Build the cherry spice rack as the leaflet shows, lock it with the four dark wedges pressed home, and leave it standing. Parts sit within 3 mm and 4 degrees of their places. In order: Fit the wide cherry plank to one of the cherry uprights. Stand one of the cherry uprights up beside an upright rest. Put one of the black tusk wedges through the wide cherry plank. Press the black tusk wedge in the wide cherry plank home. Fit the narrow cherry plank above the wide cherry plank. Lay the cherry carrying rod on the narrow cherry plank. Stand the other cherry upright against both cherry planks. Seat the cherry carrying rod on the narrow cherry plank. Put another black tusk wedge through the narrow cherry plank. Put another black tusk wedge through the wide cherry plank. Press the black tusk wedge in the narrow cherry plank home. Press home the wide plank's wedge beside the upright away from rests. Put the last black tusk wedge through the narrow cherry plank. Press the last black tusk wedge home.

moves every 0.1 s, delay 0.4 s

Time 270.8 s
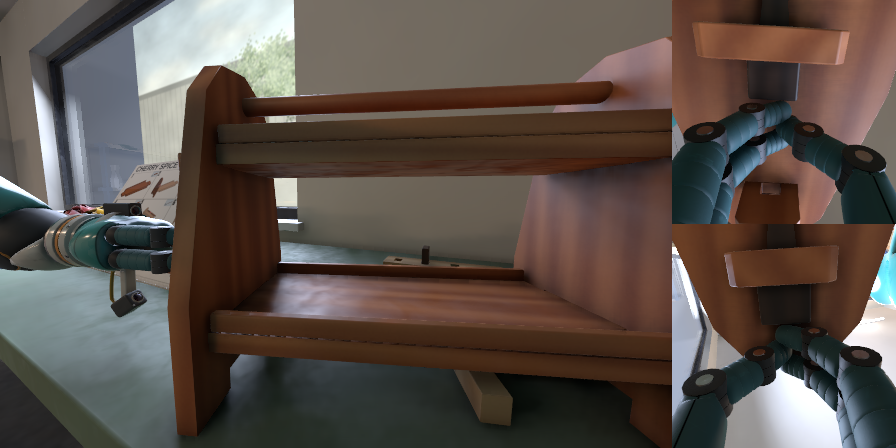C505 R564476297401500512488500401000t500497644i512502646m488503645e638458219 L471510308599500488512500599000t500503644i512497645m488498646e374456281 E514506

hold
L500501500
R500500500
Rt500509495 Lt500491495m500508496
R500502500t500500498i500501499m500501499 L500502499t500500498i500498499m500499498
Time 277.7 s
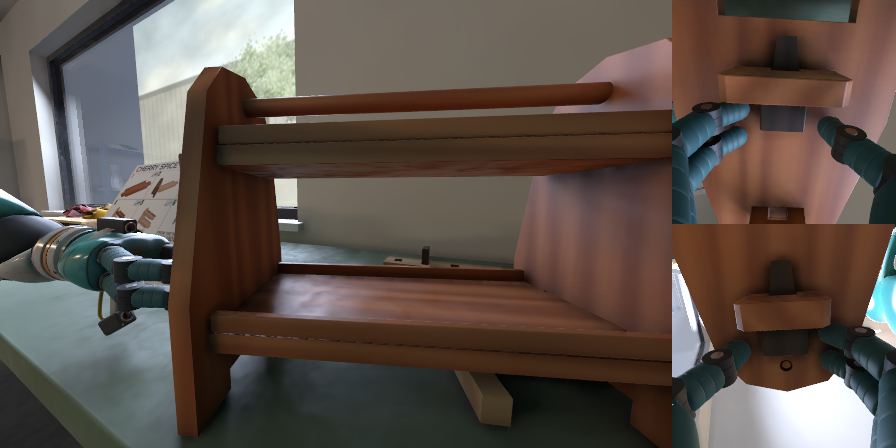C505 R563483296401507511489500401050t500466646i512533647m488535647e638459220 L472517306599507490510500599051t500534645i512467646m488464646e374457282 E514506

R502500500 L496499501
R504500499 L492498501
R507499499 L487496502
R509499499 L485494504
R512498499 L485491508500498500500
R514498499 L488489514500496500500
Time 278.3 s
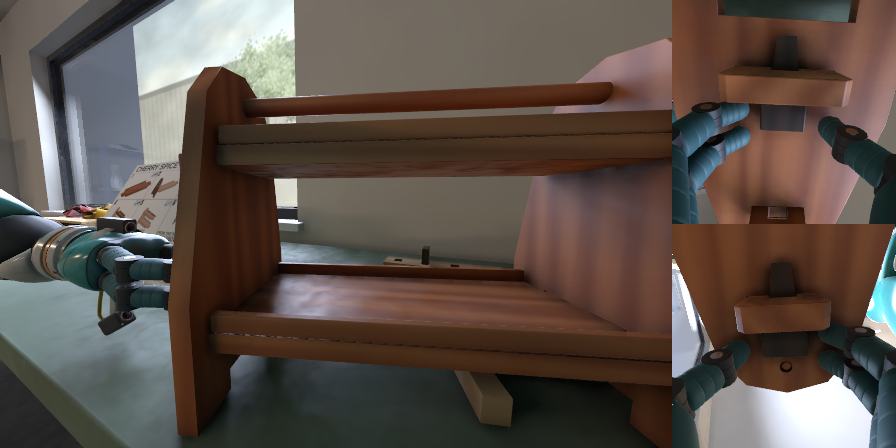C505 R564483296401507510490500401050t500466646i512533647m488534647e638459220 L470516306599507490510500599050t500534645i512467646m488467646e373457281 E514506

R516498499 L492490522500494500500
R517497499 L495491528500492501500
R517497499 L496491532500491501500
R517497498 L498490533500491500500
R518497498 L503491533500491501500
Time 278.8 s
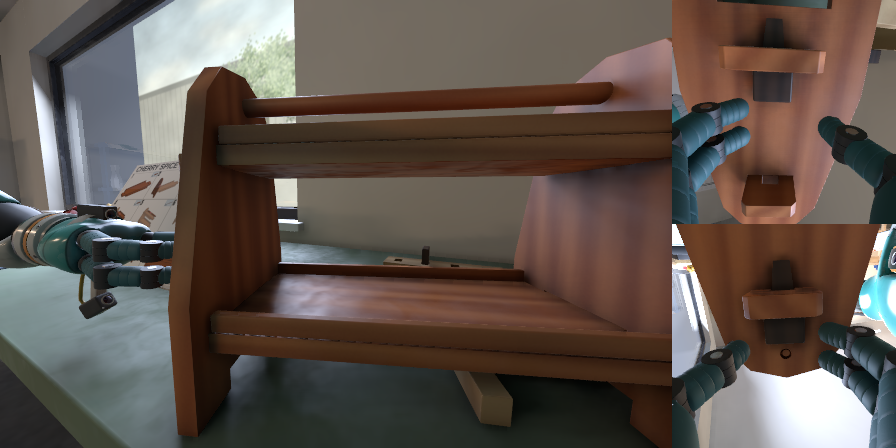C505 R570483296401507511489500401050t500466646i512533647m488534647e638458218 L464512311600508494506500600050t500534645i512467646m488467646e372455275 E514506

R518496498 L508491532500491501500
R517496498 L512492531500491501500
R517497499 L515493530500492501500
R516497499 L517494529500493501500
R515497498 L519495527500494501500e510500519
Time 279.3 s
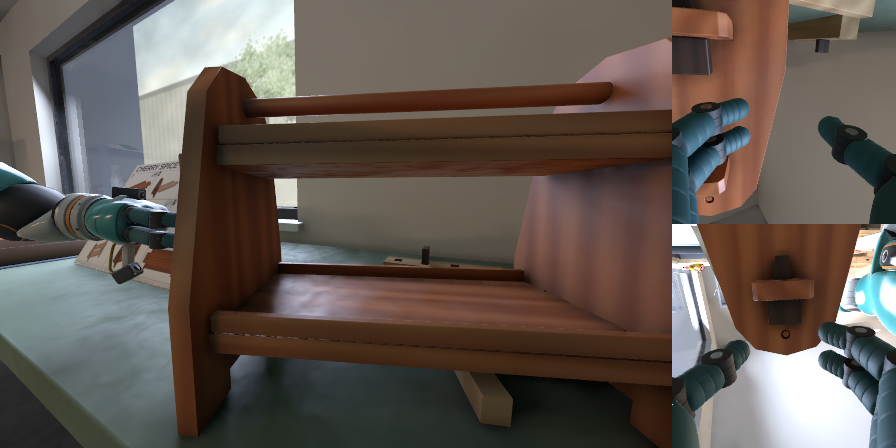C505 R579481295401507511489500401050t500466646i512533647m488534647e638457216 L463507329599509510490500600050t500534645i512467646m488467646e372454277 E514506

R512498498 L524496522500496501500
R510499498 L528497517499498502500
R507499499 L531501512499500503500
R504498500 L533501510500501503500
L534502509499502503500e519500524
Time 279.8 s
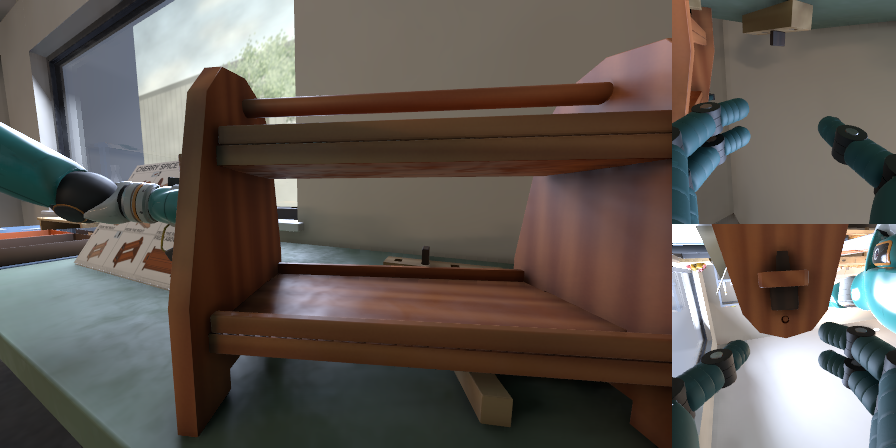C505 R588479294401507511489500401050t500466646i512533647m488534647e638456215 L473504345597511522478500598050t500534645i512467646m488467646e377455286 E514506

L534502510499502503500
L534501510500502503500
L534501509500502503500
L533501509499503503500
L532503508499504503500
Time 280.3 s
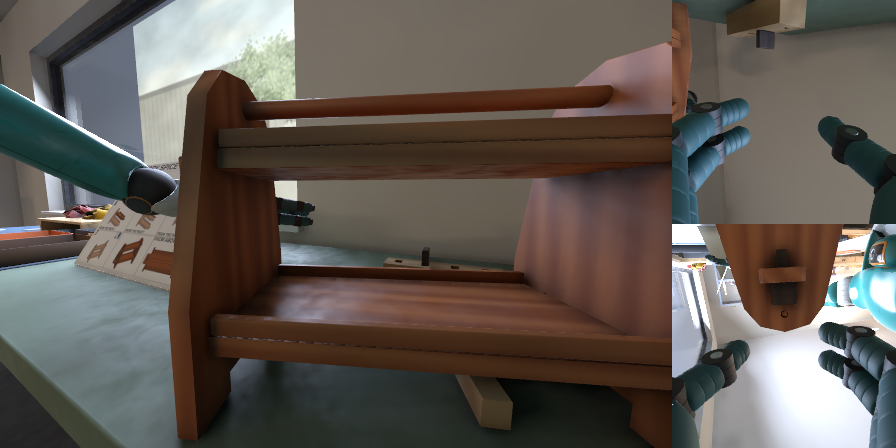C505 R591479293401507511489500401050t500466646i512533647m488534647e638457215 L490505351597516520480500598050t500534645i512467646m488467646e387457299 E514506

L531505506500507503500
L529507503500509503500e533496521
L527508502500511502500
L527509501500511502500
L527510500500512502500
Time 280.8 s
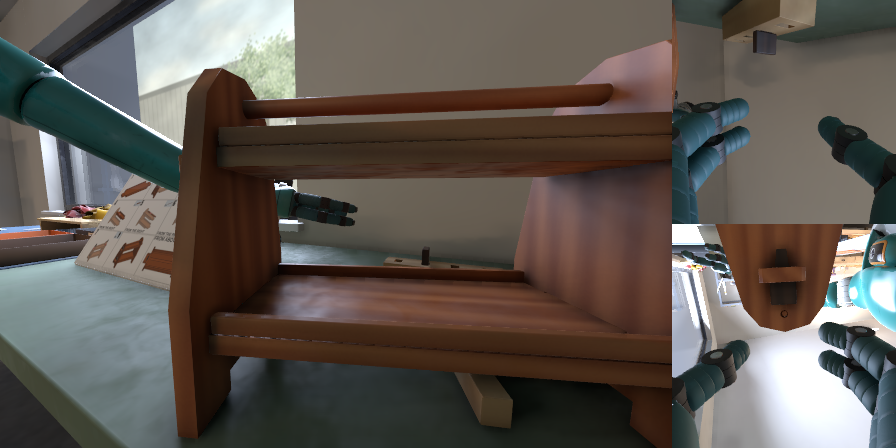C505 R591479293401507511489500401050t500466646i512533647m488534647e638457215 L508506355597522513486500599050t500534645i512467646m488467646e400457311 E514506

L527509500500512502500
L525509501500512502500
L523509501500512501500
L520511501500512500500
L517511501500512500500e536514508
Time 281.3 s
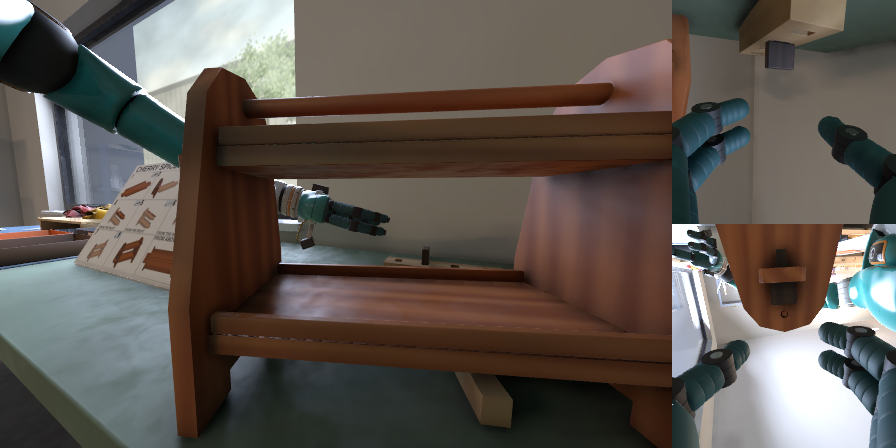C505 R590479293401507511489500401050t500466646i512533647m488534647e638457215 L523511356596526492508500600050t500534645i512467646m488467646e419457320 E514506

L516510501500511500500
L515509501500510499500
L512508501500508499500
R500500500 L510505501500506500500
L507503500500504500500
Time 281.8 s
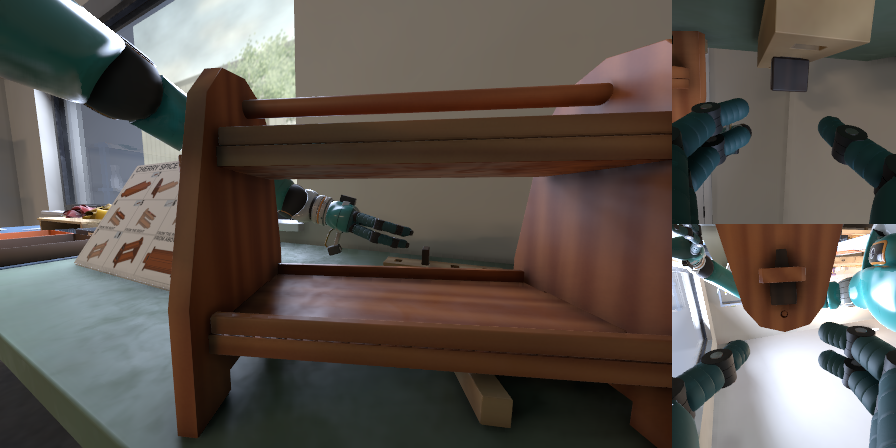C505 R590479293401507511489500401050t500466646i512533647m488534647e638456215 L534516356592527471530500595050t500534645i512467646m488467646e439464325 E514506

L505503500500503500500
hold
hold
hold
hold
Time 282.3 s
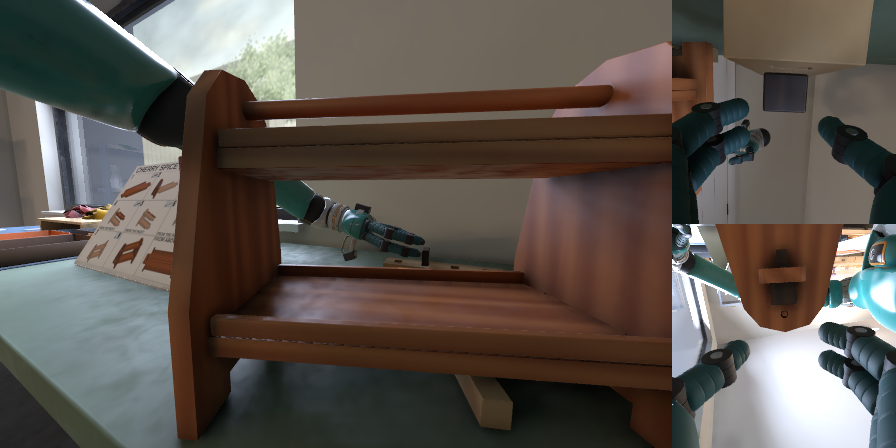C505 R591479293401507511489500401050t500466646i512533647m488534647e638457215 L540520355588526459542500591050t500534645i512467646m488467646e449471325 E514506

hold
hold
R500499500
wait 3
L501501500
L501503499
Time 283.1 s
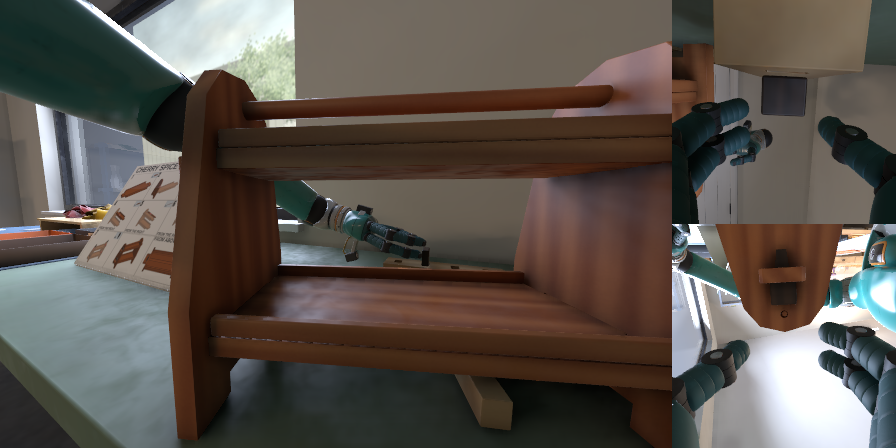C505 R591479293401507511489500401050t500466646i512533647m488534647e638457215 L540520355587526459543500590050t500534645i512467646m488467646e450472325 E514506

L502505499
L503505499
L503505498
L502505498
L502505499
L502504499
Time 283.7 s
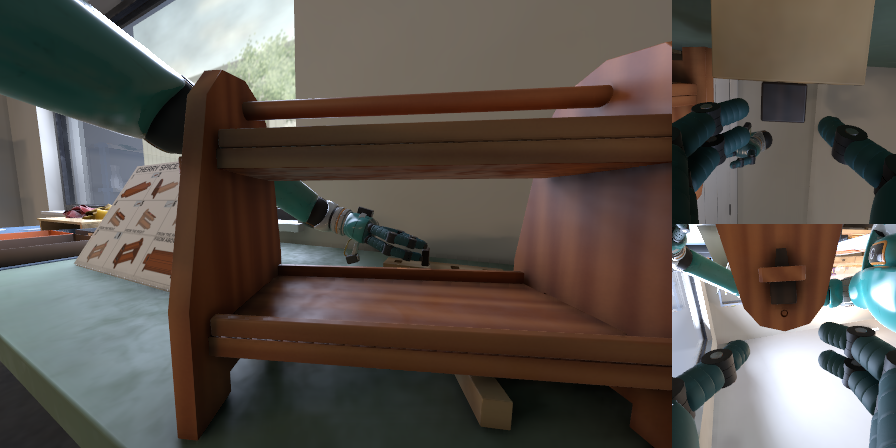C505 R591479293401507511489500401050t500466646i512533647m488534647e638457215 L541522355587526459543500590050t500534645i512467646m488467646e451473325 E514506

hold
L500501500
hold
hold
Lt500496500i500504500m500504500
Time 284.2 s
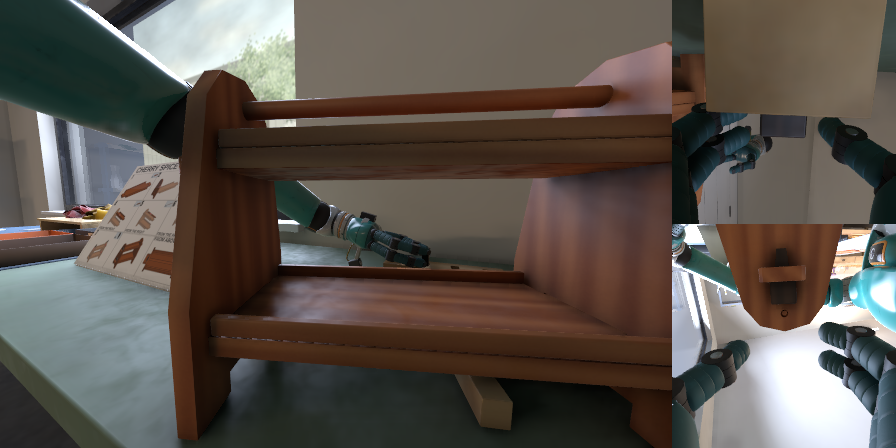C505 R591479293401507511489500401050t500466646i512533647m488534647e638457215 L542524354587526459543500590050t500534645i512467646m488467646e451474325 E514506

hold
Lt500495500i500504500m500505500
Lt500495500i500504500m500505500
Lt500496500i500504500
Lt500496500i500504500m500504500
Lt500496500i500504500m500504500
Lt500496500i500504500m500504500
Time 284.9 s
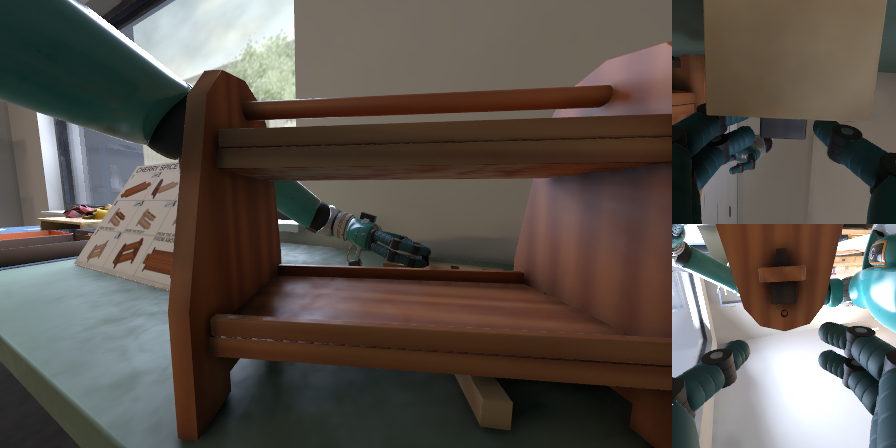C505 R591479293401507511489500401050t500466646i512533647m488534647e638457215 L542524354587526459543500590040t500529645i512471646m488472646e451475325 E514506

Lt500496500i500504500m500504500
Lt500499500i500499500m500500501
Lt500495498i500503499m500503499
Lt500490497i500507498m500507498
Lt500487495i500510497m500511496
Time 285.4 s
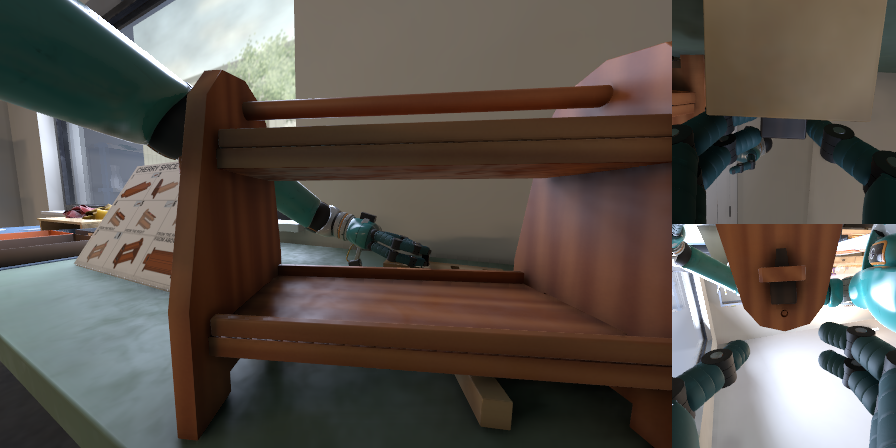C505 R591479293401507511489500401050t500466646i512533647m488534647e638457215 L542524354587526459543500590031t500525646i512476646m488476647e451475325 E514506

Lt500488496
Lt500488496i500510497m500511497
hold
hold
L500497500
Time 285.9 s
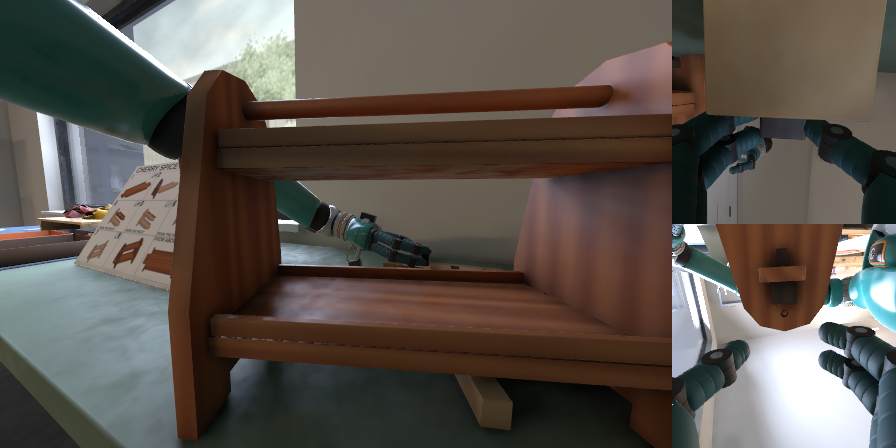C505 R591479293401507511489500401050t500466646i512533647m488534647e638457215 L542524355587526459543500590029t500523645i512476646m488477646e451475325 E514506

L500494500
L500491500
L500489500
L500486500
L500484500
L500483500
L500483500e500487501
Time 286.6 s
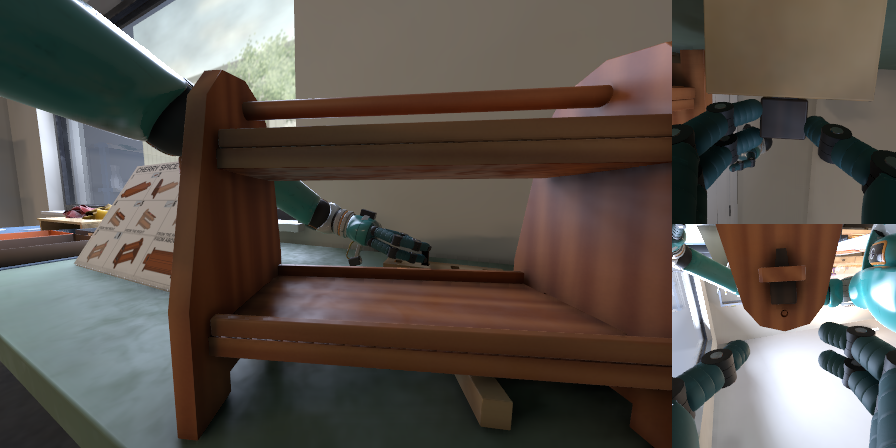C505 R591479293401507511489500401050t500466646i512533647m488534647e638457215 L542521354587526459543500590029t500523645i512477646m488477646e450472325 E514506

L500485500500501500500
L500488500
L499493500
hold
hold
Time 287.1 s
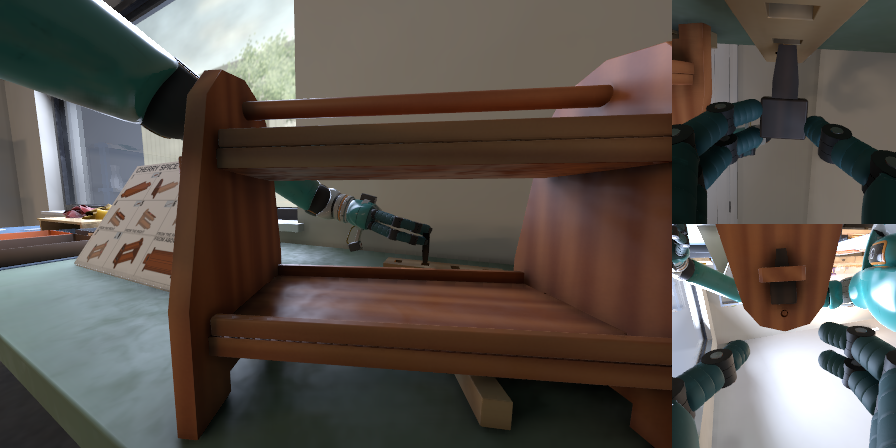C505 R591479293401507511489500401050t500466646i512533647m488534647e638457215 L542513354587526459543500590029t500523645i512477646m488477646e449466325 E514506

hold
L498499500500499500500
L495497499500497500500
L490494499500495500500
L486493499500494501500
L482491500500492501500
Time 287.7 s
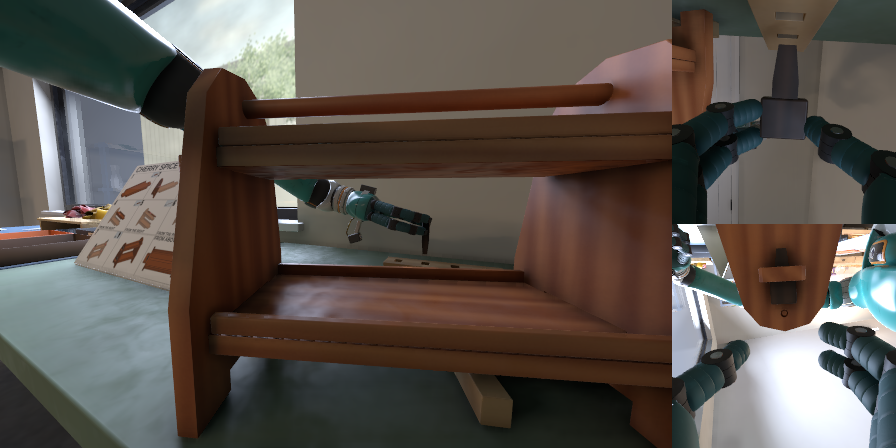C505 R591479293401507511489500401050t500466646i512533647m488534647e638457215 L542510354587526458543500590029t500523645i512477646m488477646e448464325 E514506

L479489499501490501500
L476487499501489501500
L475486498500489502500e466477488
L474486497500489501500
L472485496500489500500
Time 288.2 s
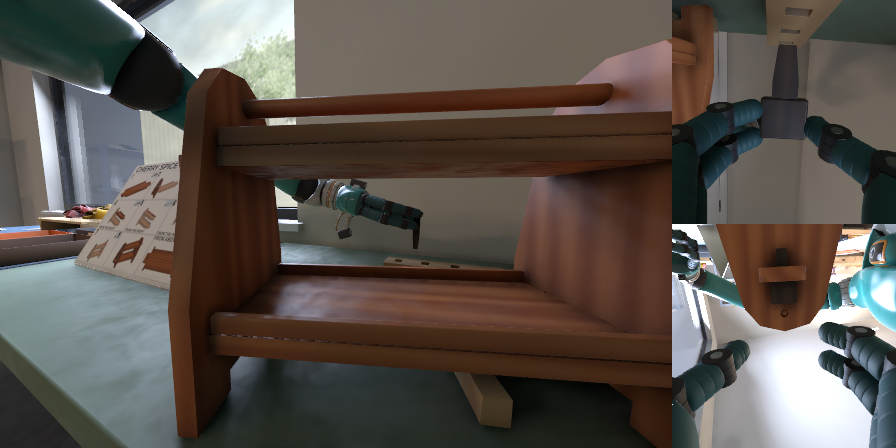C505 R591479293401507511489500401050t500466646i512533647m488534647e638457215 L535506354591527469532500595029t500523645i512477646m488477646e434456323 E514506

L470485496500490500500
R500500500 L469483496500491500500
L469484496500491499500
L469484495500491499500
L468484495500492499500
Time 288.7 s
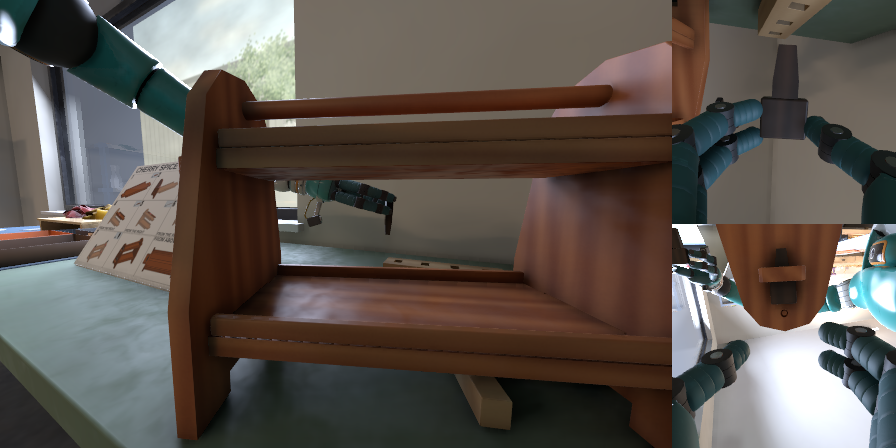C505 R591479293401507511489500401050t500466646i512533647m488534647e638457215 L520499353595528489512500599029t500523645i512477646m488477646e413447315 E514506

L469484494500493498500
L470485491500495498500
L471484488500496498500e469507471
L471484487500498498500
L470485486500499498500
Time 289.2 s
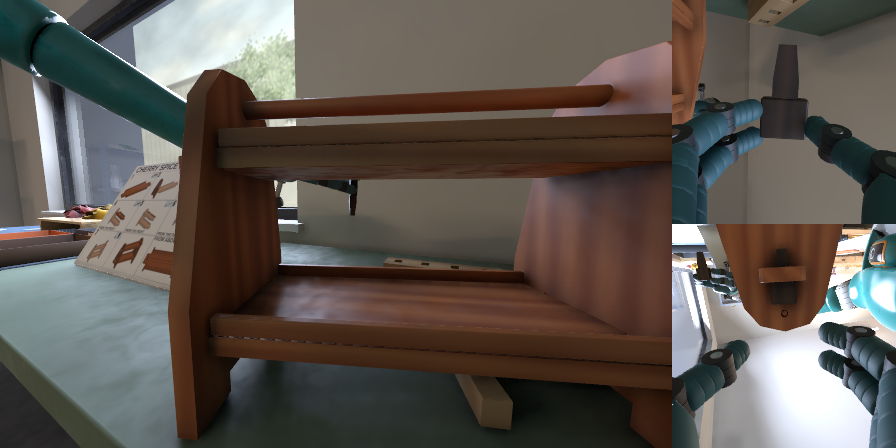C505 R591479293401507511489500401050t500466646i512533647m488534647e638457215 L503490351596527505495500600029t500523645i512477646m488477646e394444302 E514506

L471484486500499498500
L472486485500498498500
L472486485500499498500
L473486484500500498500
L475487480500502498500
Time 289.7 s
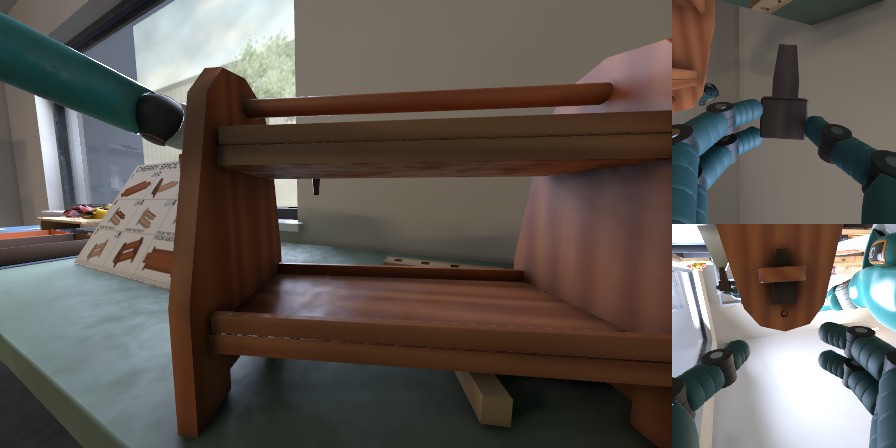C505 R591478293401507511489500401050t500466646i512533647m488534647e638457215 L487481345597523511489500599029t500523645i512477646m488477646e379448286 E514506

L477488476500503498500e487512470
L479490473500504498500
L481492471500505498500
L485494470500507499500
L490497469500508501500
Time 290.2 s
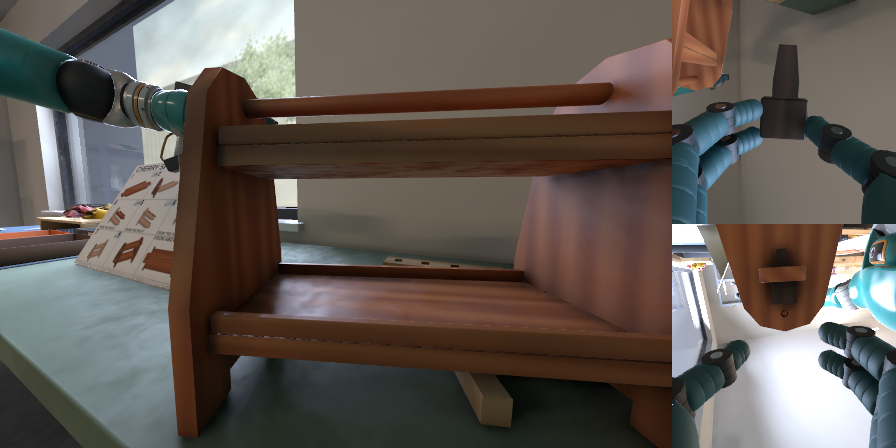C505 R591479293401507511489500401050t500466646i512533647m488534647e638457215 L473473336597519511488500599029t500523645i512477646m488477646e369456269 E514506

L495501467500509502500
L499504466500509502500e497508485
L503505470500508502500
L507504477500506502500
L510503485500504501500
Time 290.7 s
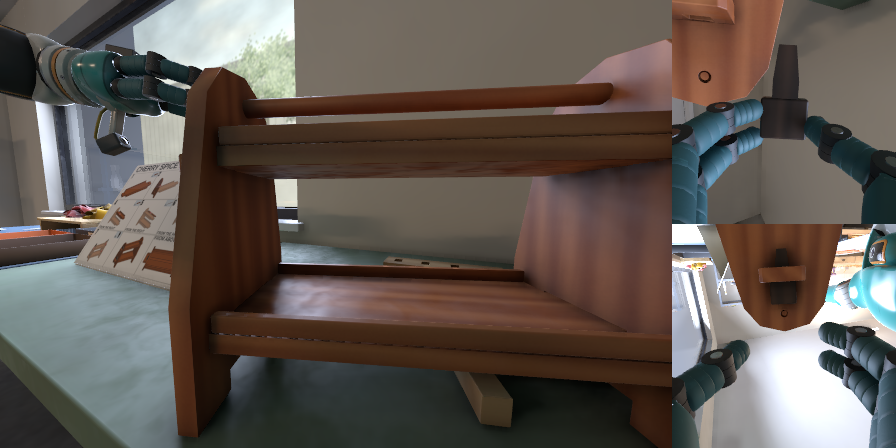C505 R591479293401507511489500401050t500466646i512533647m488534647e638457215 L464471317598519499501500600029t500523645i512477646m488477646e366460256 E514506

L512503492500503501500
L511503496
L509502499
hold
L501500500
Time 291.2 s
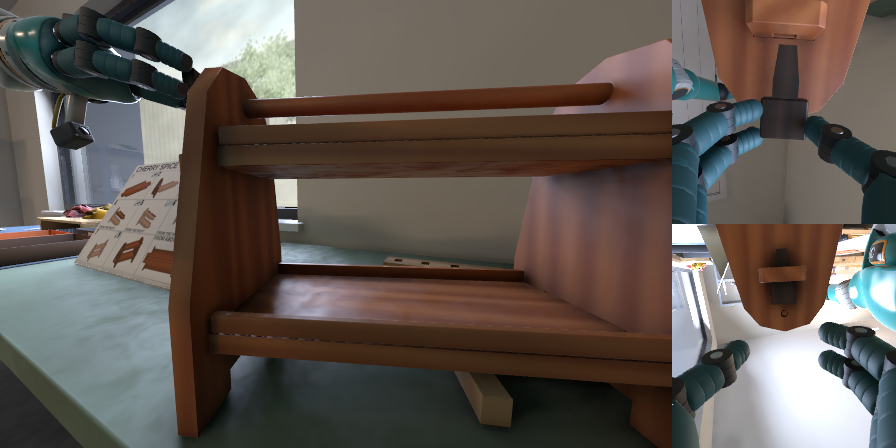C505 R591479293401507511489500401050t500466646i512533647m488534647e638457215 L468473306597522490511500599029t500523645i512477646m488477646e365461253 E514506

hold
hold
L501501501500499499500
L502501503500499498500
L502501502
L502502501499500498500
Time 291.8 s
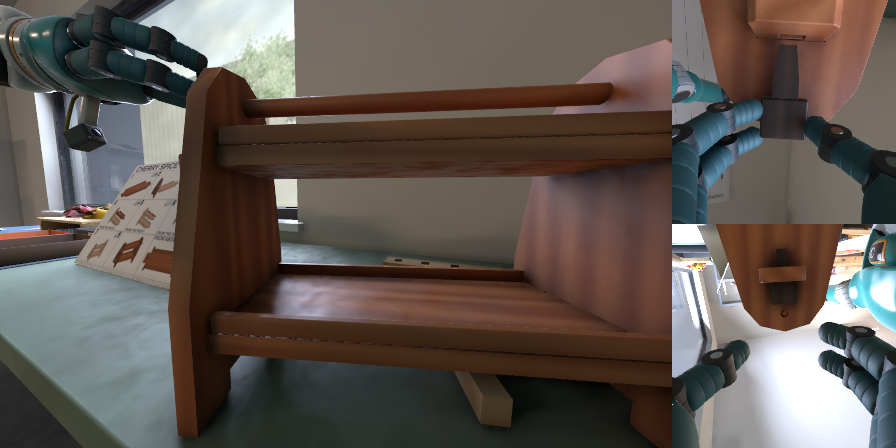C505 R591479293401507511489500401050t500466646i512533647m488534647e638457215 L470473306597522489511500599029t500523645i512477646m488477646e365460255 E514506

L501503500499500498500
L500504500500500498500
L500504500
L500504500500500498500
L500505500
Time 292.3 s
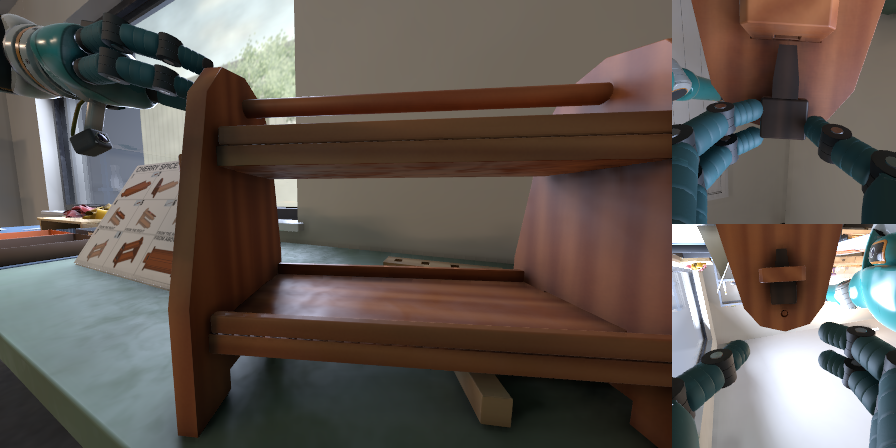C505 R591479293401507511489500401050t500466646i512533647m488534647e638457215 L471474306598519490510501599029t500523645i512477646m488477646e365460256 E514506

L500505500
L500504500500500499500
L500503500
hold
L500501500
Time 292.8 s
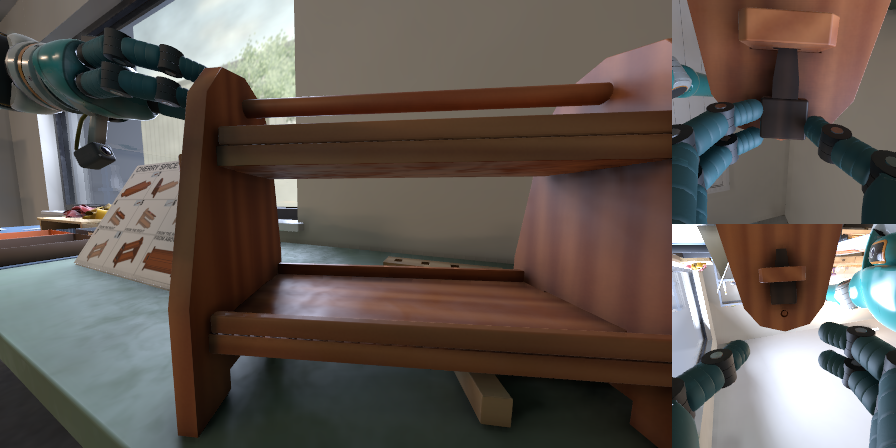C505 R591479293401507511489500401050t500466646i512533647m488534647e638457215 L471476306598516490510500599029t500523645i512477646m488477646e365461256 E514506

hold
hold
L499502500499500500500
L499503500
L499504500
L500504500
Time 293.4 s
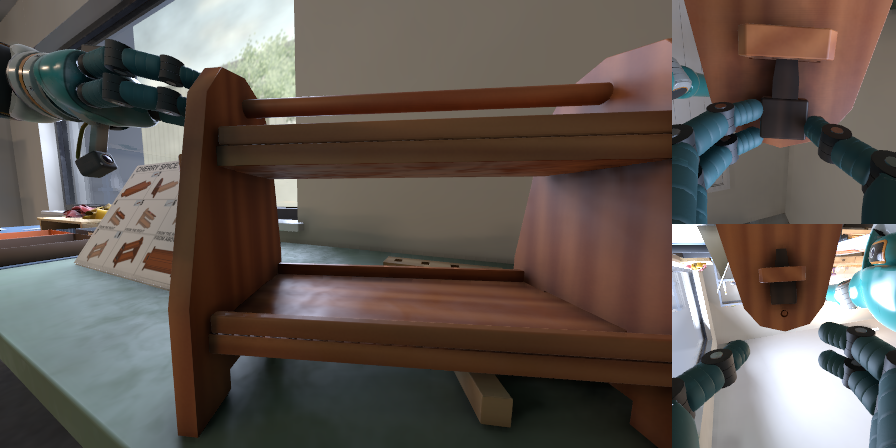C505 R591479293401507511489500401050t500466646i512533647m488534647e638457215 L471478306598515490510500599029t500523645i512477646m488477646e365461256 E514506

L500504500
hold
L500501500
hold
hold
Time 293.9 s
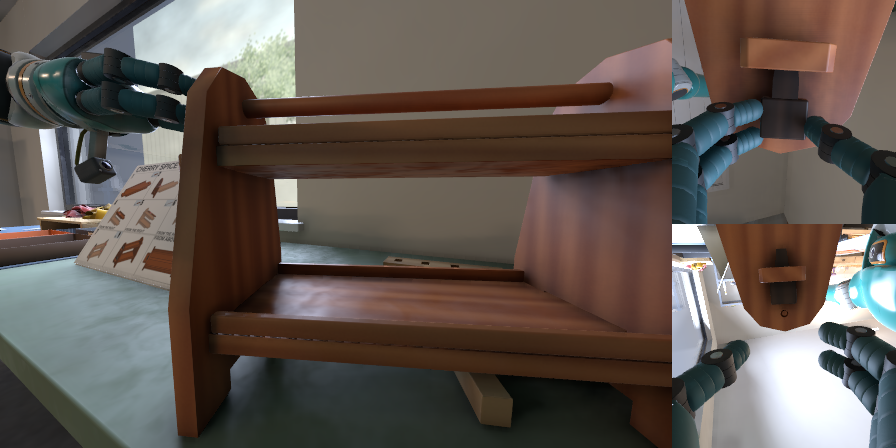C505 R591479293401507511489500401050t500466646i512533647m488534647e638457215 L471480306598515490510501599029t500523645i512477646m488477646e365461256 E514506

Lt500494498i500505499m500506498
Lt500500501i500501500m500501500
Lt500501500i500498500m500498500
Lt500502500i500497500m500497500
Lt500503499i500496500m500496500
Lt500504500i500496500m500496500
Lt500504500i500498500
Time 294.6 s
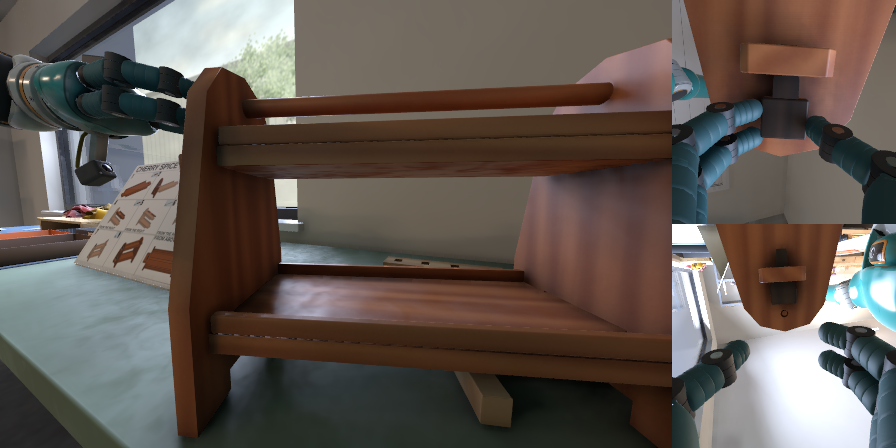C505 R591479293401507511489500401050t500466646i512533647m488534647e638457215 L471480306598515490510501599031t500525646i512476646m488476646e365461256 E514506

Li500499500
Lt500502500i500499500
hold
hold
hold
L499497500500501497500
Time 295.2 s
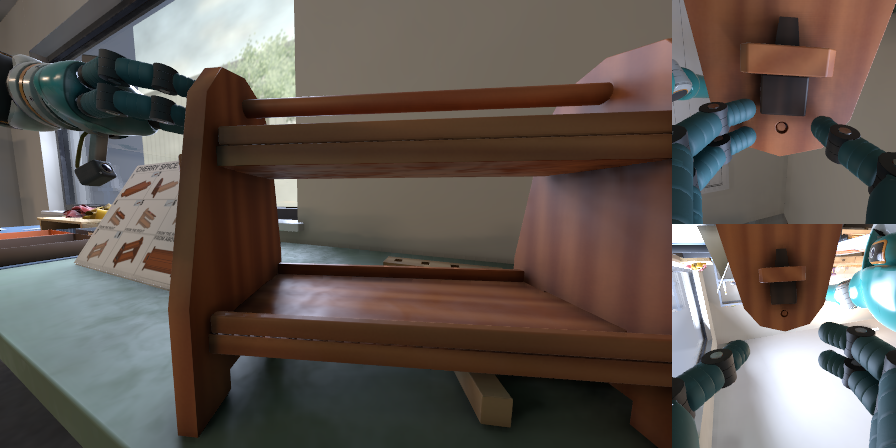C505 R591479293401507511489500401050t500466646i512533647m488534647e638457215 L471480306598515490510501599042t500530645i512471646m488471647e365461256 E514506

L499494501500500495500
L499493502500500495500
L498492501500500495500
L498493501500500495500
L499494501500500495500
hold
L500499500
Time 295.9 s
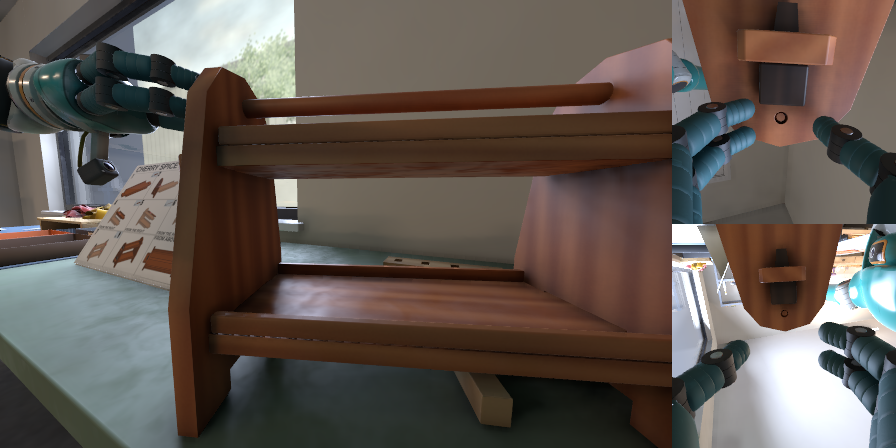C505 R591479293401507511489500401050t500466646i512533647m488534647e638457215 L471477307599509489511500599042t500530645i512471646m488471647e365462256 E514506

hold
hold
Lt500496500i500503500m500504500
L500500500500500499500i500504500m500505500
Lt500496500i500504500m500505500
L501500500500500499500t500496500i500504500m500505500
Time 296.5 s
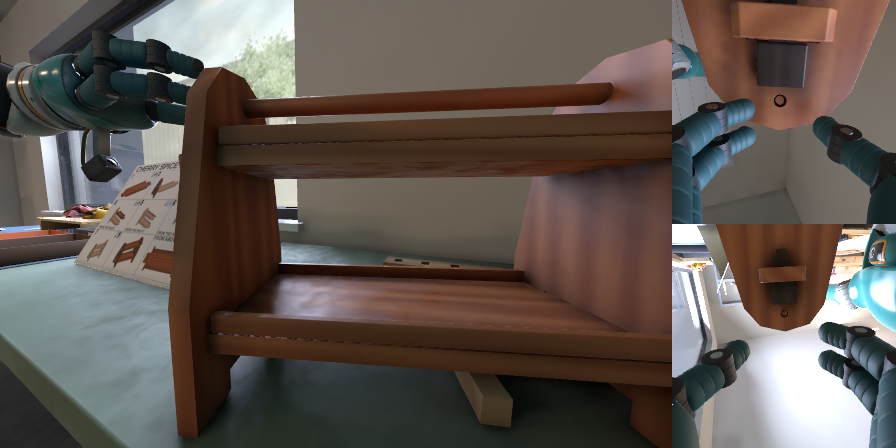C505 R591479293401507511489500401050t500466646i512533647m488534647e638457215 L470475307599504489511500599042t500530645i512471646m488471647e365462256 E514506

Lt500496500i500504500m500505500
L500500500500500499500t500496500i500504500m500505500
L500500500t500496500i500504500m500505500
L500500500500500499500t500496500i500504500m500505500
L501501499500500499500t500496500i500504500m500505500e500496501
Lt500496500i500504500m500505500
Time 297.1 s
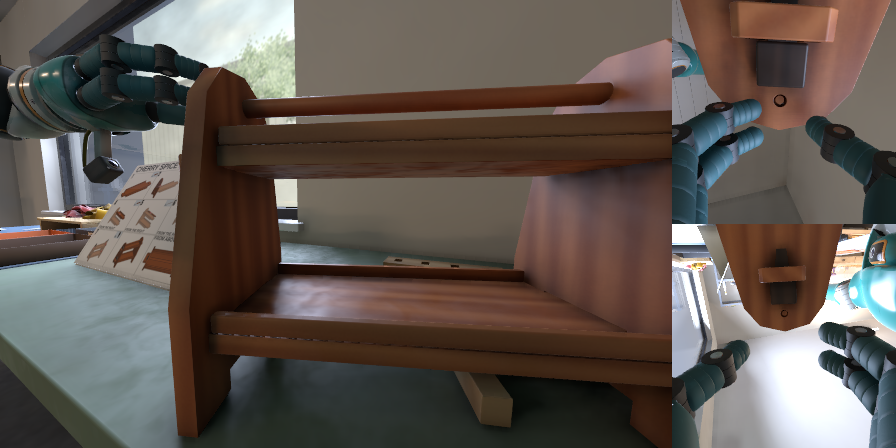C505 R591479293401507511489500401050t500466646i512533647m488534647e638457215 L470475307599502489511500599028t500523645i512477646m488479647e365462256 E514506

Lt500496500i500504500m500505500
Lt500496500i500504500m500505500
Lt500496500i500504500m500505500
Lt500496500i500504500m500505500
Lt500496500i500504500m500505500
